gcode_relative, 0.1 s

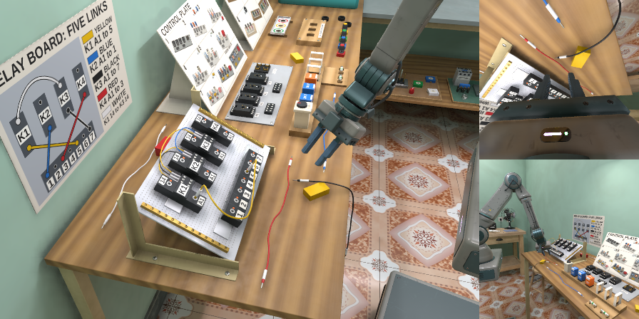R 505 76 88, 38 42 -82, -89 39 -22, 36. Base. Camera 298 831 708, 36 -68 -64, -88 -47 -1

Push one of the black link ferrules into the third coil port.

G91 G1 X-1.1 Y-2.3 Z-4.8 A4.2 B0.5 C-5.4 S35.7
